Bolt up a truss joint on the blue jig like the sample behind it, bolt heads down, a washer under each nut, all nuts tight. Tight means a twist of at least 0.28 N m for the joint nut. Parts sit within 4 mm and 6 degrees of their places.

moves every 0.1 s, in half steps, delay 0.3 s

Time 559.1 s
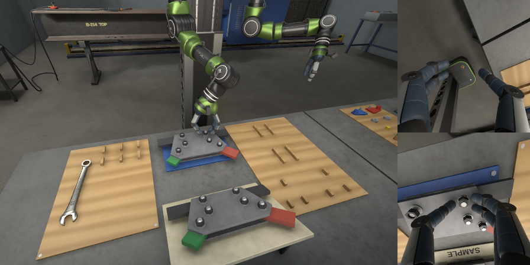C539 R512620401505600494599496517028t500477646i512522647m488522647e483541478 L649592487500600501469501405055t500537646i512465646m488464646e574545534

R499502502
hold
hold
hold
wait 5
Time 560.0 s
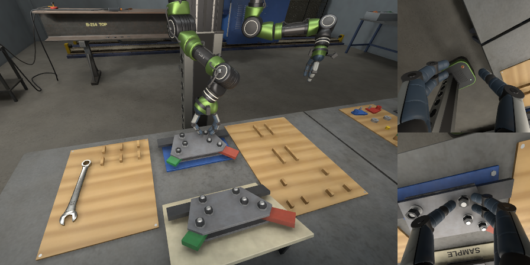C539 R512620401505600494599496517028t500477646i512522647m488522647e483541478 L649592487500600501469501405055t500537646i512465646m488464646e574545534

hold
hold
hold
hold
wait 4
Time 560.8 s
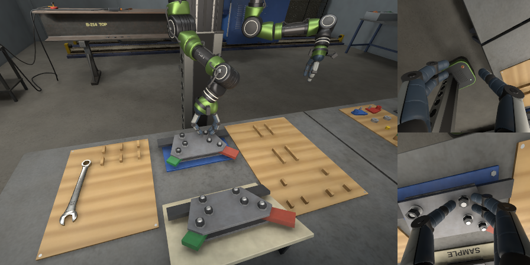C539 R512620401505600494599496517028t500477646i512522647m488522647e483541478 L649592487500600501469501405055t500537646i512465646m488464646e574545534

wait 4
R497504500501496498500t500506500i500494500m500494500
R496506499t500504500i500498500m500498500
R496506499501500498500t500513496i500490497m500490497
R497506500502514497500t500528486i500478491m500478491
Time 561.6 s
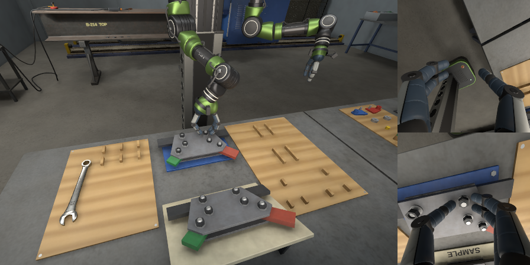C539 R512620401505600494599496517027t500477646i512521647m488522647e483541478 L649592487500600501469501405055t500537646i512465646m488464646e574545534

R499506502502552494500t500538474i500468483m500468483
R499502502502586494500t500534477m500472485
R499502502501580496500t500536474i500469482m500469483
R500500500501554498500t500535475m500469482
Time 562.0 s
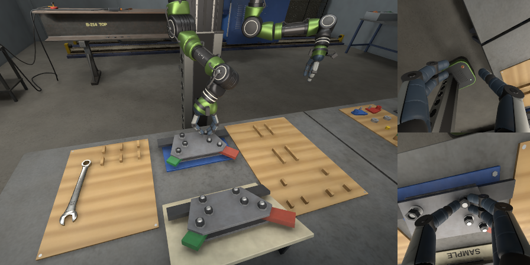C539 R512621401505600495599495514009t500487643i512513645m488514645e484540476 L649592487500600501469501405055t500537646i512465646m488464646e574545534

hold
Rt500534476m500468481
hold
hold
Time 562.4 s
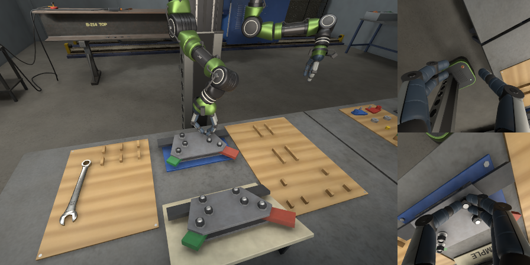C539 R512621401507600494597492479008t500488642i512513645m488514645e485539473 L648592487500600501469501405055t500537646i512465646m488464646e574545534

R502500497500540500500
R502500497501572498500
R502500497501572498500
R501500496
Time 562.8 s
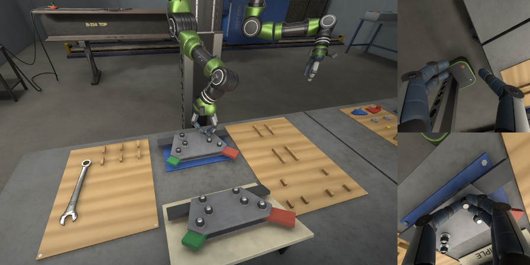C539 R512621401507600494596492475007t500488642i512513645m488514645e485539472 L649592487500600501469501405055t500537646i512465646m488464646e574545534

R500500493499524502500i500472483m500465479
hold
Rt500532478i500484491
Rt500534477i500487493m500463478
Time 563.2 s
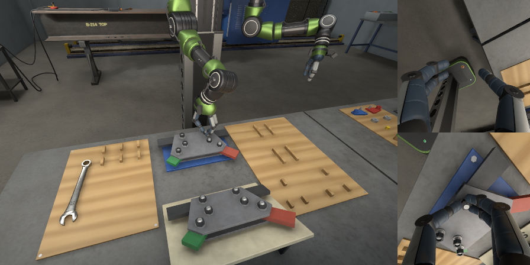C539 R512621402506600493583491445006t500489641i512508643m488515645e486538469 L649592487500600501469501405055t500537646i512465646m488464646e574545534

Rt500527484i500490495m500471485
R499496492499498502500t500510495i500496498m500489496
R499492492499496502500t500499500i500501500m500501500
R500488490505494504500t500498500i500502500m500502500
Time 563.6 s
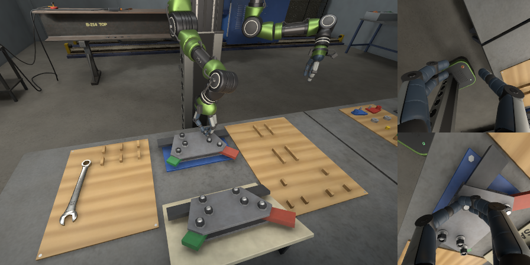C539 R512621402505600493582492443001t500489641i512499639m488516645e486537469 L649592487500600501469501405055t500537646i512465646m488464646e574545534

R500486490509488504500t500498500i500505501m500503500
R500486490509454504500t500498500m500503500
R499490492505420504500i500505501m500502500
R496494492500416503500t500500499i500505501
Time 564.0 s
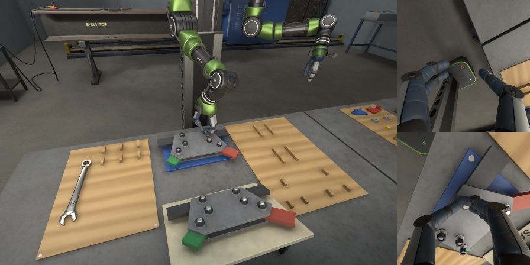C539 R512621402505600494583493444005t500486642i512498638m488517646e486537468 L649592487500600501469501405055t500537646i512465646m488464646e574545534

R496496492499432502500
R496498492499458502500i500503501
Rt500501500
R499498492497490500500t500502500
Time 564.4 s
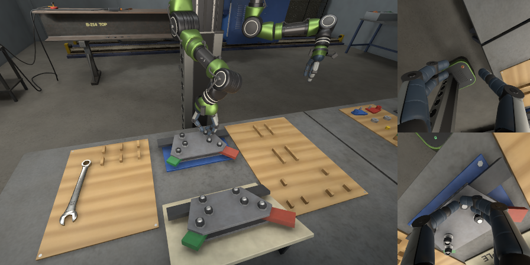C539 R512620402504600500596496472010t500483642i512503639m488520646e487537469 L649592487500600501469501405055t500537646i512465646m488464646e574545534

hold
hold
hold
R497496488t500495502i500513505m500503500
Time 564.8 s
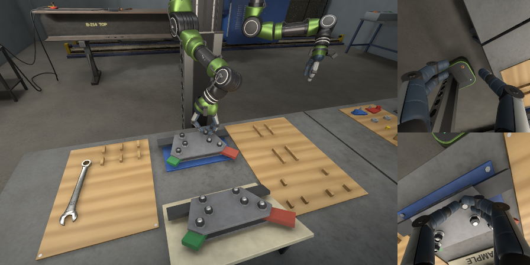C539 R512620402503600501599497490010t500485641i512505639m488520646e486538471 L649592487500600501469501405055t500537646i512465646m488464646e574545534

R496496482t500491503i500520507
R496492478t500491504i500525509m500503501
R496490482t500495502
R496490495t500498501i500504502
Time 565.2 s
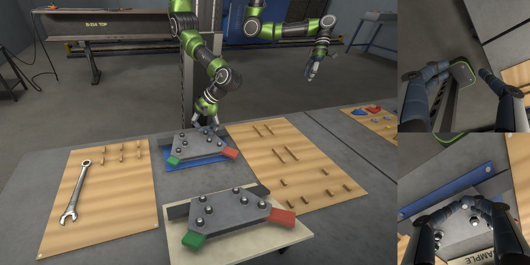C539 R512620402503600501600497491011t500484642i512505639m488520646e486538471 L649592487500600501469501405055t500537646i512465646m488464646e574545534

R499488504t500499500i500497499
R501492513
R501496516
R499504512
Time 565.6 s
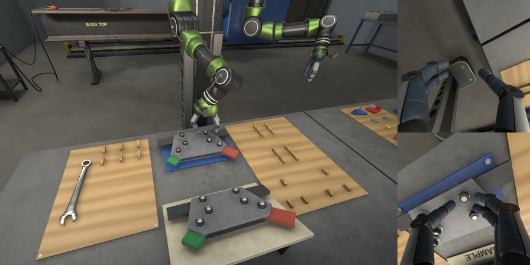C539 R512619398503600500599497490032t500476645i512528648m488523647e487538469 L649593486500600501469501405055t500537646i512465646m488464646e574545534

R498508506
R499508502
hold
R499502502
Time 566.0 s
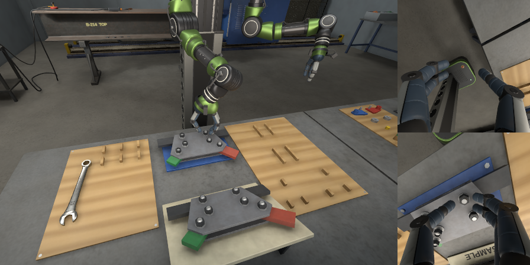C539 R512618400503600500599497490031t500475645i512524646m488524647e486538471 L649592487500600501469501405055t500537646i512465646m488464646e574545534

hold
hold
R499504502500502500500
R499508502
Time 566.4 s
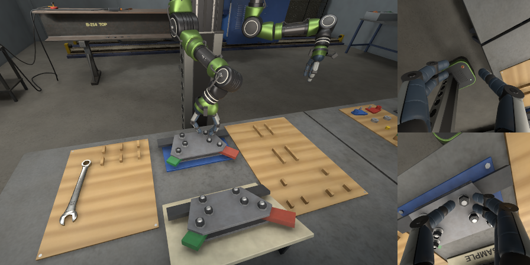C539 R512619400503600500599497490031t500475645i512524646m488524647e486538471 L649592486500600501469501405055t500537646i512465646m488464646e574545534

hold
R499504502
hold
hold
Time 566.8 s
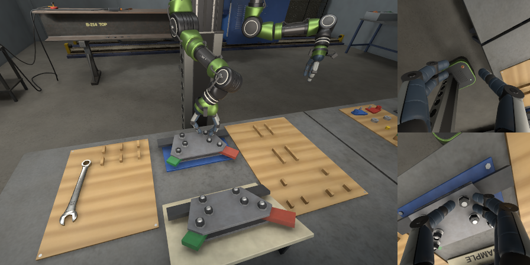C539 R512620401503600500599497490031t500475645i512524646m488524647e487538470 L649592487500600501469501405055t500537646i512465646m488464646e574545534

R499502502500500500500
hold
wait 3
R497504500500498500500t500502500i500498500m500497500
R497504500500496500500t500510500i500489500m500489500
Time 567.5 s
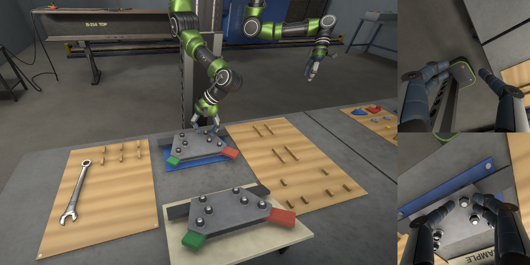C539 R512620401502600500599498489031t500475645i512524646m488524647e487538470 L649592487500600501469501405055t500537646i512465646m488464646e574545534

R498506499501500498500t500511500i500488500m500488500
R500506500500510497500t500510501i500490500m500494500
R499506502500534497500t500504501i500499500m500496500
R498506503498552499500t500506498i500494498m500494498
R498508503500546500500t500520489i500482492m500483492
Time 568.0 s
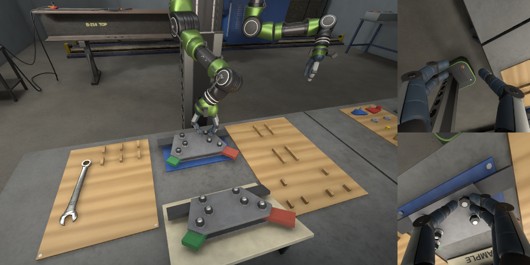C539 R512620400502600500599498490014t500484645i512516647m488514647e487537469 L649592487500600501469501405055t500537646i512465646m488464646e574545534

Rt500530481i500473486m500476487
Rt500528483i500474487m500479488
Rt500531480i500472486m500475486
Rt500535476i500468483m500471483
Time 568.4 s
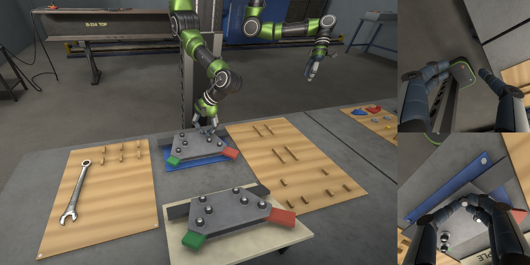C539 R512621400502600499595498470009t500486645i512515647m488510646e488536467 L649592487500600501469501405055t500537646i512465646m488464646e574545534

R500504503500502500500t500535475
Rm500471482
Rt500535476
R500504503502506501500t500535475i500467482
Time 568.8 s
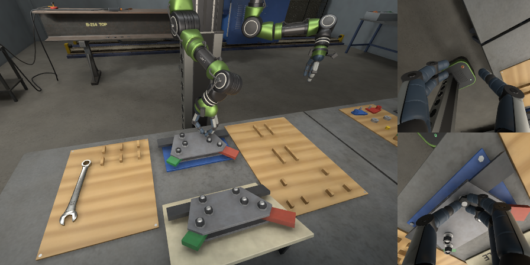C539 R512621400503600499594497466007t500487643i512514646m488510645e488536467 L649592487500600501469501405055t500537646i512465646m488464646e574545534

R502504504500528500500i500465480m500490495
R501502506500548500500
R501502506500546500500i500465481m500491496
R502502504502530501500
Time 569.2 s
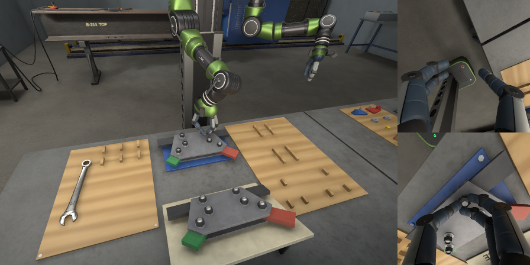C539 R512621400503600499593497464001t500488643i512515646m488498640e488536466 L648592487500600501469501405055t500537646i512465646m488464646e574545534

hold
Rt500536474i500464479
R502502504499504502500
hold
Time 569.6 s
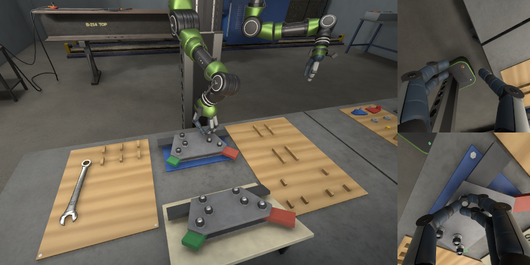C539 R511621400503600498584497446001t500488643i512514646m488499640e488535464 L648592487500600501469501405055t500537646i512465646m488464646e574545534

hold
Rm500491497
R503502502502506501500
R503502502500530500500
